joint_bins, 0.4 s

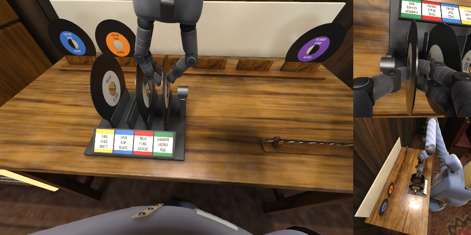R joints 141 22 -89 129 -63 46 115, 406 75 937, -1 10 -99, -11 99 10, 6, tips 0 -15 176, 15 14 177, -15 13 177. Torso joints 305. Base. Head 8 50. Camera 130 8 1116, 64 9 -77, 14 -99 0

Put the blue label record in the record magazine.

128 128 128 128 128 129 128 14 128 128 128 128 129 129 128 128 129 128 128 128 128 128 128
